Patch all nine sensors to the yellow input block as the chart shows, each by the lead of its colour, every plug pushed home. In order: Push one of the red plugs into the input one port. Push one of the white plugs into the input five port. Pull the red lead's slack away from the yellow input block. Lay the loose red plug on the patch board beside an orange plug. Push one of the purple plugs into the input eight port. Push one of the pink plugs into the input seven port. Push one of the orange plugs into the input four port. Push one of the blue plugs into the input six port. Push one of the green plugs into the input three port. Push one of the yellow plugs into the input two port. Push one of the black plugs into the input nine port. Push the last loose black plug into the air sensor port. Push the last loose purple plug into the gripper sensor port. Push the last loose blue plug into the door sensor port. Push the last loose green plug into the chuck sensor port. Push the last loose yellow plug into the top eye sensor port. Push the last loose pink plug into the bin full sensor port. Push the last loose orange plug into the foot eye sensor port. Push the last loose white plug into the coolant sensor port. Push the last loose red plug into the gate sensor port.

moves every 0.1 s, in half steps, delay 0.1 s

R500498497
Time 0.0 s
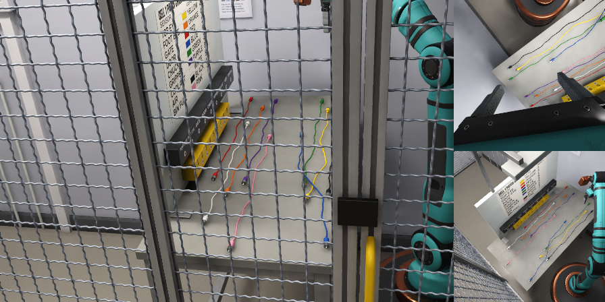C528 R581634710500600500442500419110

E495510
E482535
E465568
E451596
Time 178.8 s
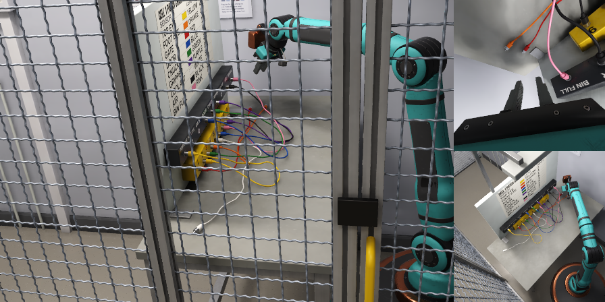C528 R516681748462581544421496439027

R556544539491550496500
R552552543490550497500
R547560546492550498500
R539568550492552499500
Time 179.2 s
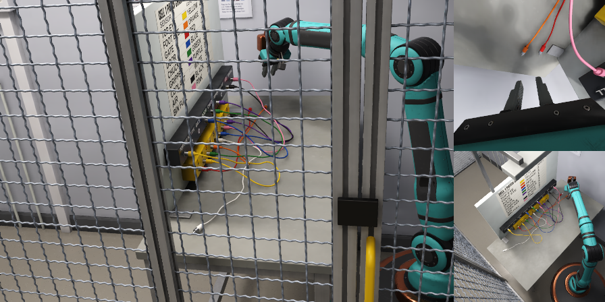C528 R525688754477584548407495464027

R529572547492552500500
R516578545492550500500
R498582536494550501500
R482582525494548501500
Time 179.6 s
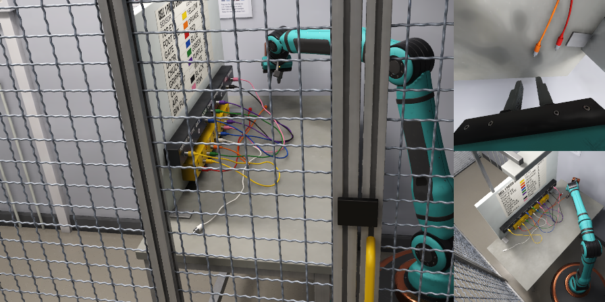C528 R530700762491587549401494492027

R462578503496546502500
R445570479496542502500
R444554468496532502500
R460532473
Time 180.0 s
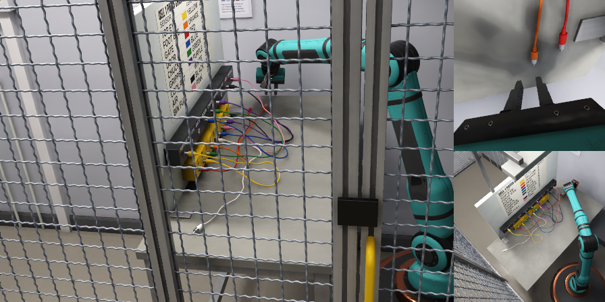C528 R524715764503588547402493520027

hold
hold
hold
hold
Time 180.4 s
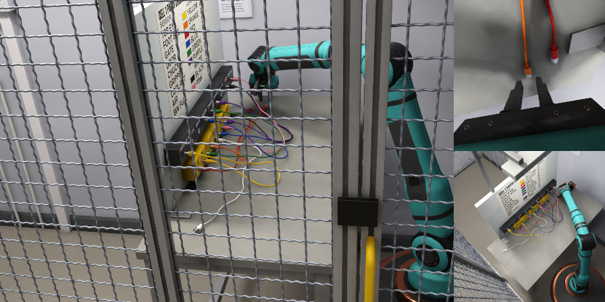C528 R520718762505589545404492526027

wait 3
R499496496
hold
hold
R498510499
R498526499501502498500
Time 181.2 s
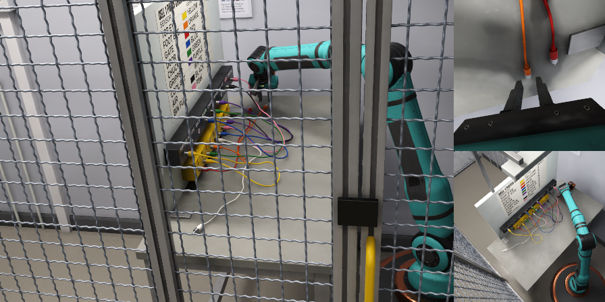C528 R520718762505589545404492526027

R496536499
R498536499
R499524498
R501514498
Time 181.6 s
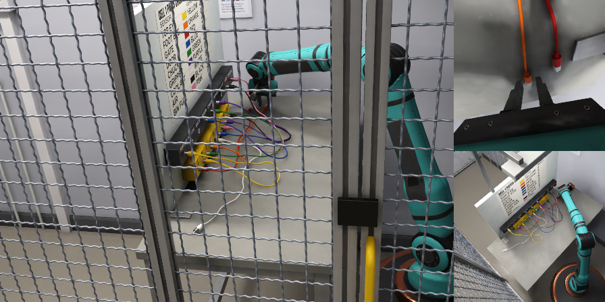C528 R519724762506589546404493526027

hold
hold
hold
R499498498500500500473
